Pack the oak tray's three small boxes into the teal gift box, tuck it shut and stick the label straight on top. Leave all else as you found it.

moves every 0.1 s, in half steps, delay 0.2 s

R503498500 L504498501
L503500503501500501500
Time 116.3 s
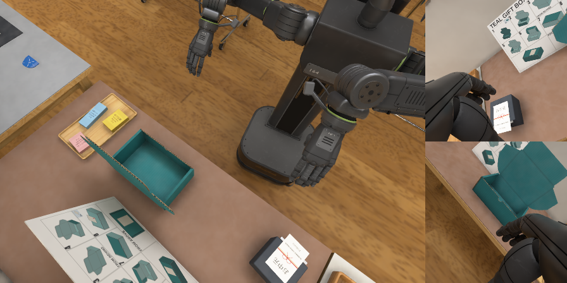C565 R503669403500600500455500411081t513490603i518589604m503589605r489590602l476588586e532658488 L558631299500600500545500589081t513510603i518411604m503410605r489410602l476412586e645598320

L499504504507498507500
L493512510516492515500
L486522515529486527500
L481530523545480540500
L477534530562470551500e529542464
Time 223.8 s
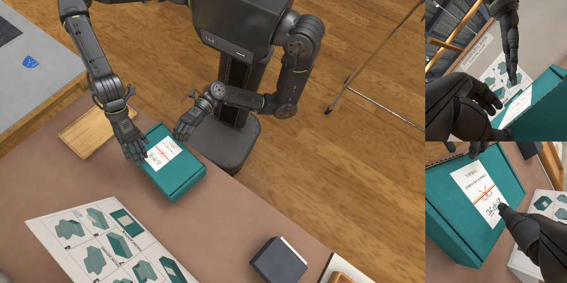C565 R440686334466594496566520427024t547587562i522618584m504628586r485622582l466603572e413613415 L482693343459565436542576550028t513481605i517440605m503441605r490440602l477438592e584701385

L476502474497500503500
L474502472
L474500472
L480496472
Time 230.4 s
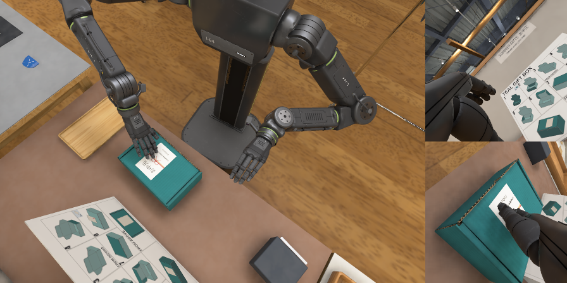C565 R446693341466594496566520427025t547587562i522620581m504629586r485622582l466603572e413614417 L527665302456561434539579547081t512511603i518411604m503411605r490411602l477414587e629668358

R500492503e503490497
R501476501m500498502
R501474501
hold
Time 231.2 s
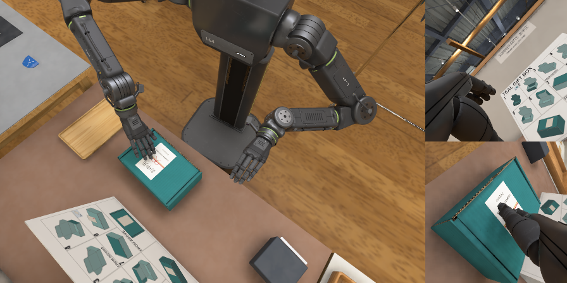C565 R446691341466594496566520427025t547587562i522620581m504628586r485622582l466603572e413612417 L527665302456561434539579547081t512511603i518411604m503411605r490411602l477414587e629668358

R501494504
R495472515
R490446531
R481430553
R476428574
R470432591
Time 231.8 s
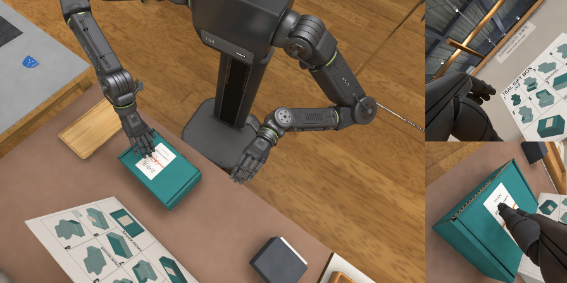C565 R445686343466594495566520427025t547587562i522620581m504628586r485622582l466603572e411609423 L527666302456561434539579547081t512511603i518411604m503411605r490411602l477414587e629668358

R465434601e481508627
R462436606
R458438607
R459438606
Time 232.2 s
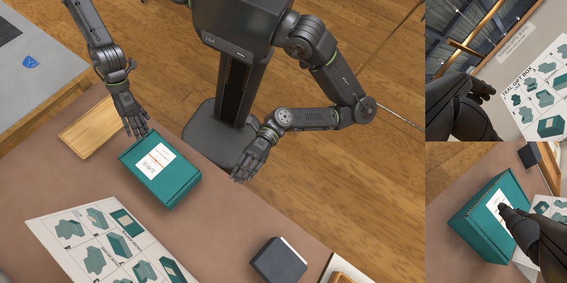C565 R440676357466594495566520427025t547587562i522620581m504628586r485622582l466603572e408609442 L527665302456561434539579547081t512511603i518411604m503411605r490411602l477414587e629668358

R464444599
R476458574
hold
R495490518
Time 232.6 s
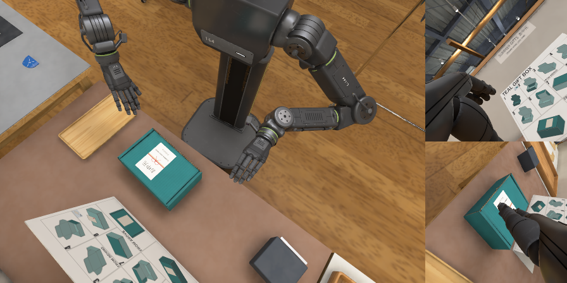C565 R434666373466594494566520427025t547587562i522620581m504628586r485622582l466603572e409615462 L527665302456561434539579547081t512511603i518411604m503411605r490411602l477414587e629668358

hold
hold
hold
hold
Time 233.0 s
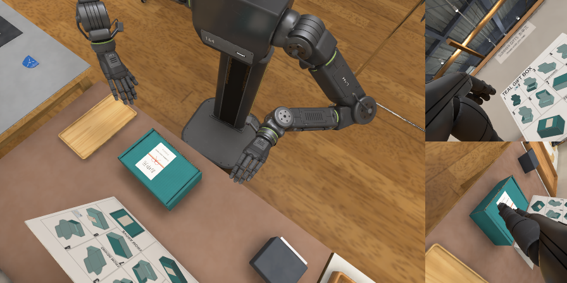C565 R433664376466594495566520427025t547587562i522620581m504628586r485622582l466603572e410615464 L527666302456561434539579547081t512511603i518411604m503411605r490411602l477414587e629668358

hold
hold
R500498503
hold
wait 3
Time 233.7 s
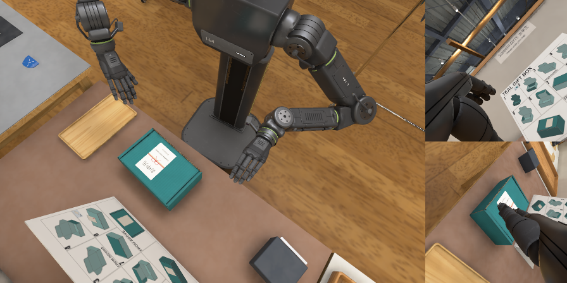C565 R432664376466594496566520427025t547587562i522620581m504628586r485622582l466603572e410616464 L527665302456561434539579547081t512511603i518411604m503411605r490411602l477414587e629668358

hold
R501500501
hold
hold
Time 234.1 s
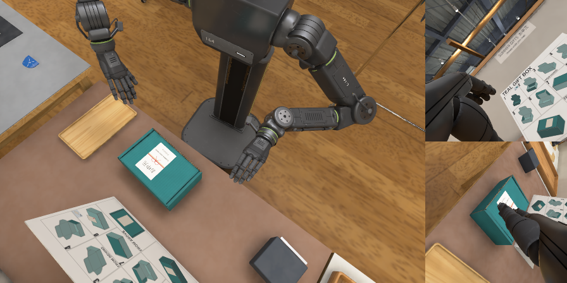C565 R432664376466594496566520427025t547587562i522620581m504628586r485622582l466603572e410616464 L527665302456561434539579547081t512511603i518411604m503411605r490411602l477414587e629668358

hold
hold
hold
hold
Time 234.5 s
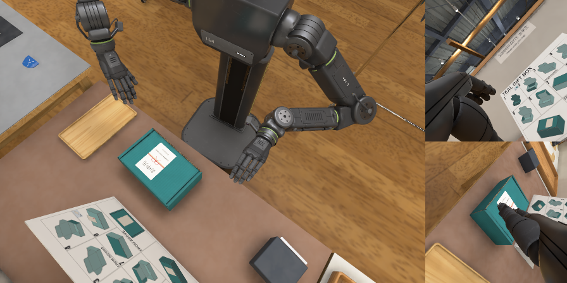C565 R432664376466594496566520427025t547587562i522620581m504628586r485622582l466603572e410616464 L527665302456561434539579547081t512511603i518411604m503411605r490411602l477414587e629668358

done
